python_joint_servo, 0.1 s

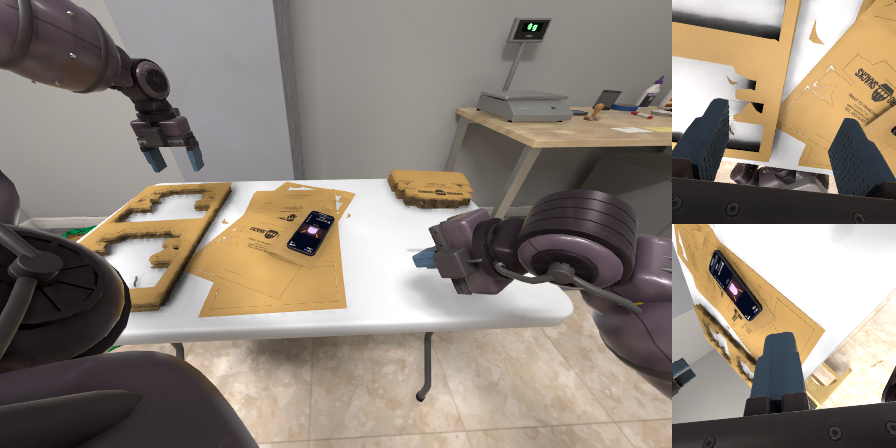R joints 102 40 -54 119 -118 68 -70, 617 122 157, 16 67 -72, -19 -70 -69, 0. L joints 78 142 -78 100 130 -62 20, 459 696 199, -1 0 -100, 73 -68 0, 80. Torso joints 62. Camera 333 59 415, 59 54 -61, 68 -74 0
right.servo_j([1.782, 0.691, -0.936, 2.080, -2.055, 1.191, -1.214])
right.gripper.move(0.000)
left.servo_j([1.365, 2.484, -1.355, 1.740, 2.265, -1.083, 0.358])
left.gripper.move(0.080)
torso.move(0.062)

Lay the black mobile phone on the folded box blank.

finish()
